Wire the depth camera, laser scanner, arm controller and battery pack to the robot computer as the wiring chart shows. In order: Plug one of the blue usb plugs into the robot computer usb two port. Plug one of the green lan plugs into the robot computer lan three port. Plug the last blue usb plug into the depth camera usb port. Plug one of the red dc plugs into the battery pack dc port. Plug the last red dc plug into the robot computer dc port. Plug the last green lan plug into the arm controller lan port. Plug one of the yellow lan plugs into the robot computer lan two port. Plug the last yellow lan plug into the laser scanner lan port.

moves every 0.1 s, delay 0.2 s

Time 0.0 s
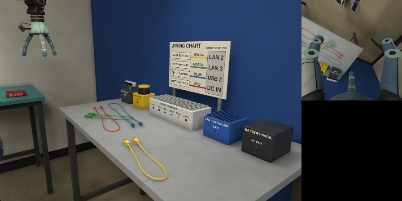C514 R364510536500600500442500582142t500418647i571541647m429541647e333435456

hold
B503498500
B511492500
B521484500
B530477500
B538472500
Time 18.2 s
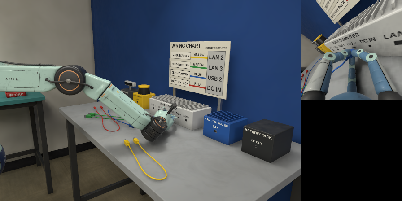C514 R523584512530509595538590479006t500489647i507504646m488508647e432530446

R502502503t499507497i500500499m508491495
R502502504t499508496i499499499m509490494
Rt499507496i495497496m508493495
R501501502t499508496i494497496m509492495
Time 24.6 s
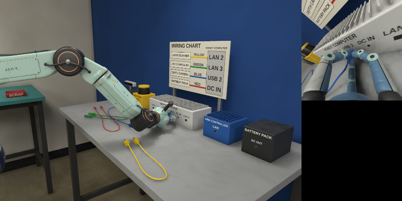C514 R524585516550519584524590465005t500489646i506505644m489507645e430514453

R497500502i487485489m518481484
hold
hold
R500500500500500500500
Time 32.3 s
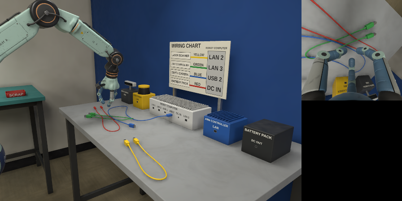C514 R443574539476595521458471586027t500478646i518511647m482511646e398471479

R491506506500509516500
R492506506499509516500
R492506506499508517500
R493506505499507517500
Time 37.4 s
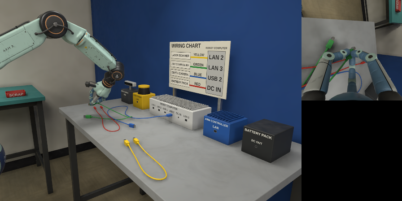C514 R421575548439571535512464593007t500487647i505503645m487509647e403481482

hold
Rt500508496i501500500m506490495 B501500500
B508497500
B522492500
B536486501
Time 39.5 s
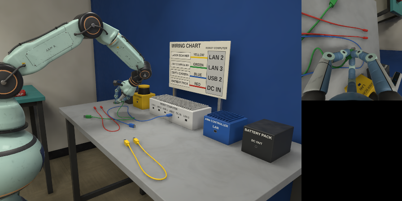C514 R454575557438571535511464593007t500487647i504503644m486509647e437481491

R504495496498508504500
R507492493498512507500
R511490489497517510500
R515490483496521512500
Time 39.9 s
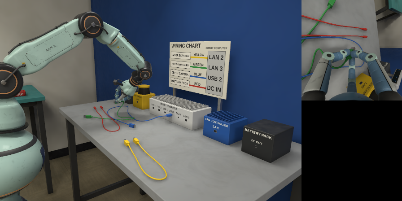C514 R455574556438569537518466592007t500487646i504503644m486509647e437480490

R517491479496523514500
R520493477496524515500
R523494477496523515500
R524495475496524515500
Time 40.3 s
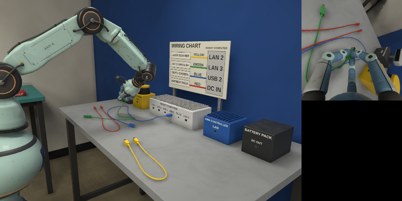C514 R461570550440561552550477584007t500487646i504503644m486509647e440477483

R524497473496524515500
R526499471497523516500
R527501469498523516500
R529503468498523516500
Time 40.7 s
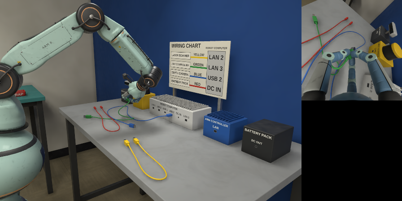C514 R472567539450552569580497560007t500487646i504503644m486509647e444476473

R530504467499523516500t500508497i497498498m508491495
R531505467500523516500t500507497i498498498
R530505468501523517500t500508496i497498497
R531506467502524517500t499509496i496497497m510490494
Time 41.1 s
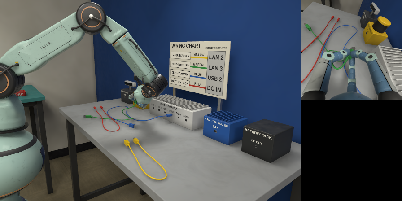C514 R485568525465543583593521529007t500487646i504503644m486509647e448478463

R532507467503523516500
R534508467504522517500
R535509468505522517500m509490494
R536512468506522517500
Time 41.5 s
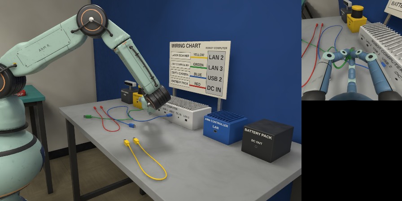C514 R500570511486534593589545497006t500487647i503502643m487508647e453482452

R536513469507522517500
R535514472509521517500
R534514477510520517500
R530514483510517516500
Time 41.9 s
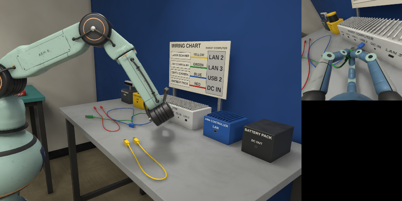C514 R516575497509525596569568476006t500487647i503502643m487508647e458490443

R524512489509514513500
R517510494507510510500
R510507497505507507500
R506504499504505505500t499508496i499500500m507491495
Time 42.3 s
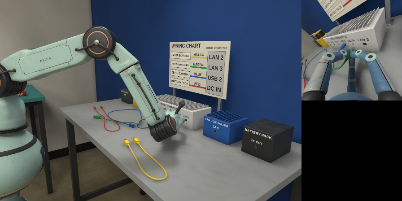C514 R530581489529516595544586472006t500487647i503502643m487508647e462500439

R503502500t499507497i501501501m506492496
R501501501501501501500t499507497
Rt499508496m507492495
R500501500t499508496
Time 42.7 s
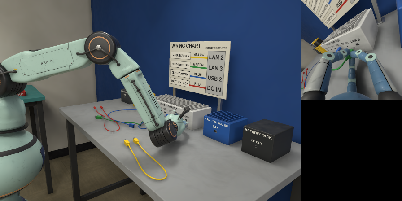C514 R533582488534513593535590475006t500487647i503502644m487508647e463503439

hold
hold
hold
hold
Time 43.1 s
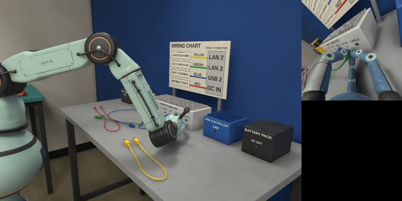C514 R534583488534513593534591475007t500487647i504502644m487508647e463504439

hold
Rt499507497i500499500m507492496
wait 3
R502500501
R503501503
R505502504
R506502504
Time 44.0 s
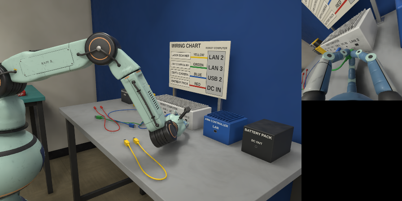C514 R534583489534513593534591475007t500487647i504502644m486509647e463504439

R506501504
R505501503
R504501503
R503501503
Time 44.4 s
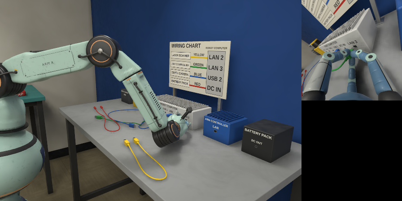C514 R536584490534513593534591475007t500487647i504502644m486509647e464506440

R503500503
R504500503
R503501502
R502502502
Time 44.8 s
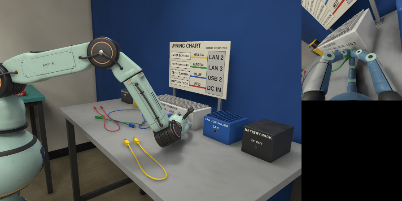C514 R538584492534513593534591475007t500487647i504502644m486509647e464507441

R503502502t499508496i498499499m508491495
R503502503t499509496i497499498m509490495
Rt499509495i496498497m509490494
Rt499509496
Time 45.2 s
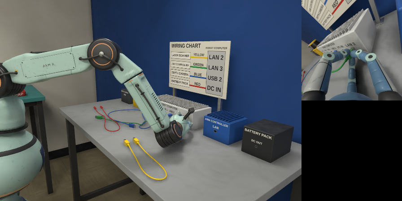C514 R539584492534512593534591475006t500487647i504502644m487508647e464508441

Rt499509496
Rt499509496
R502501502t499511494i495498497m511488493
Rt499514493i491496495m514486491
R503501503t499514493i491495494m515486490
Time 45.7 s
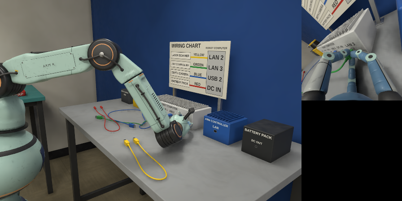C514 R539585492534512593534591475006t500487647i503501643m487508646e464508441

R503502503t499514493
R502502504t499513493m514486490
Rt499513493i491496494
R501502503t499514493
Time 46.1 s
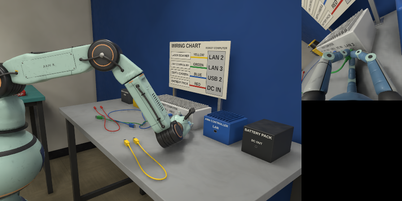C514 R539585493534512593535591475005t500488646i503501643m487508646e464509441

hold
R502502504
hold
R501502503
hold
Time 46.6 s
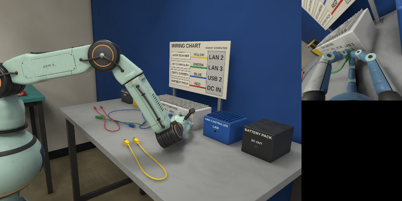C514 R539585493534512593535591475005t500488646i503501643m487508646e464509441

hold
R500501501t500507497i496498498m507492496
Rt500500501i499500500m501500500
R499501503499503501500t500498500i502501500m498501500
R497501503498506502500t500496499i504502500m497502499
R494502503498508502500t500495499i510506501m495502499
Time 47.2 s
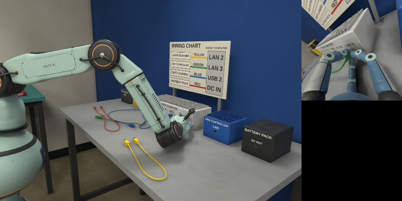C514 R539585493535513593534591475007t500486647i503501643m486509647e464509441

R493502503498510503500t500495500i510506503m494502500
R494502503497510503500t500498500i509506503m493503501
R495502502498508502500m494504501
R497502501499505501500i503502501m495504501
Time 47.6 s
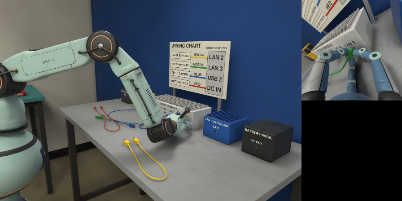C514 R537585494546517587527591468019t500480647i512507645m483509646e463502444

hold
hold
Rt500504501i497498501m502500501
Rt500504500m504499500
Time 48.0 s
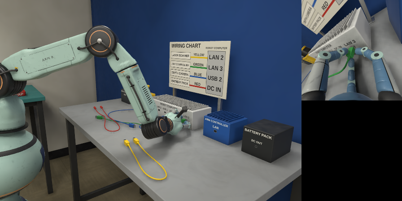C514 R537585494551520584523591465024t500481646i516509646m481510646e461498446

Rt500505500i496498500m505499500
R500501500t500506500i495497500m505498500
Rt500501500i495497500m501500500
Rt500502499i499499499m502499499
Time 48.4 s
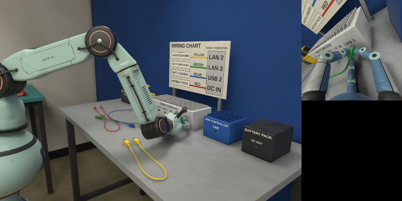C514 R536586494551520584523591465017t500485647i513507647m484509647e461498446

Rt500510495i490494494m512493494
Rt500518491i481490487m520488488
Rt500520489i478488484m523486485
Rt500520489
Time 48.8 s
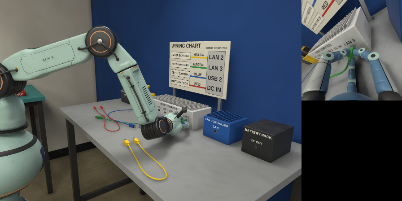C514 R537586494551519584524591465012t500486647i510506646m486509646e461498446

Rt500521488i477487483m521484484
Rt500522487i477486482m521483483
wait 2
R502500502
R505499504i477486483m520482484
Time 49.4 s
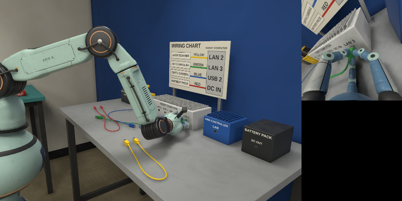C514 R537586494551519584524591465010t500487646i509505646m489509646e461498446

R508499506
R508500506
R506500506t500521488i481486485m520481483
hold
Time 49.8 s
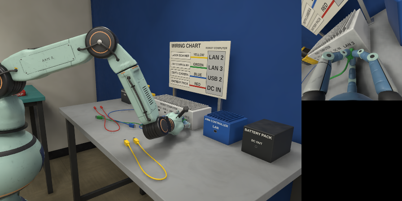C514 R538585494551519584524591465008t500487646i506505644m489509646e461499446

R505501506
R505501506i482486486m519480484
hold
hold
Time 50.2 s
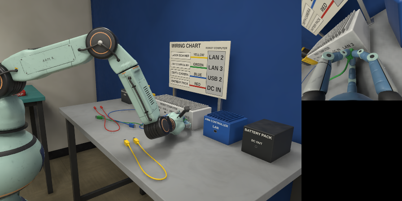C514 R539585495551519584524591465007t500487646i506505644m489509645e462499447

R505500506
hold
R505500507i484487487m519479484
hold
Ri480487484m523485483
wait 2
R499501502
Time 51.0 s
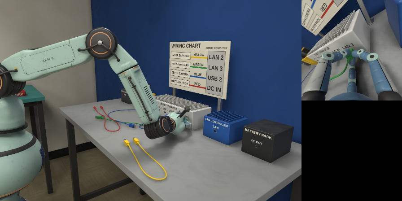C514 R539585495551519584524591465007t500487646i506505644m489509645e462500447

R498501503
R497501503m521482483
R496501502
hold
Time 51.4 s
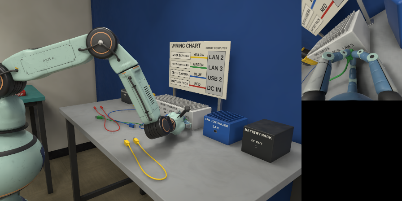C514 R539585495551519584524591465006t500488646i505505644m490510645e462499447

hold
R500500500500500500500
Rm520481483
hold
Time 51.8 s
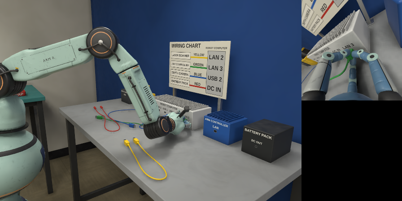C514 R539585495552519583524591465007t500488646i505505644m490510645e462499447

R499500501
R500500500500500500500
hold
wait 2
Ri482488485m519480483
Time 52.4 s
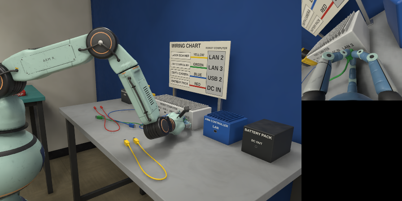C514 R539585495552518583524591465006t500488646i505504644m490510645e462499447

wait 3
Rt500517491i485490489m518486487
R499500500t500507497i494496496m506493496
R497501501499499501500t500499500i501500500m499500500
R497501501t500497500i503502500m497501500
Rt500496500i504502500m496502500
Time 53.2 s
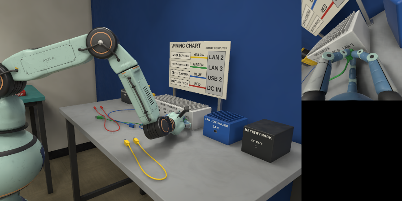C514 R539585495552519583524591465007t500487646i505505644m489510646e462499447

R499500500500499500500t500494499i509505501m493502500
Rt500494500i511506502m494501501
Rt500497500i509504502m495500501
Ri504501501m496500501
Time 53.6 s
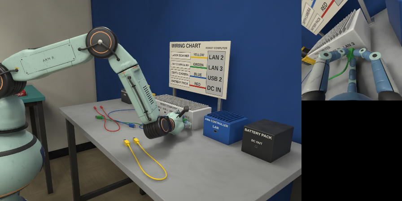C514 R538585495551520584524591465020t500481646i512508645m484511646e461499446

R500500497
R501500493
R502499486
R502497480
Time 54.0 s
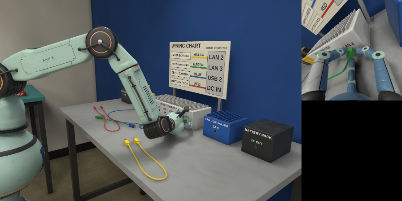C514 R539585494551520584523591465027t500479646i518511646m481511647e461499446

R499492476m501500500
R494486474
R489478474
R484471477
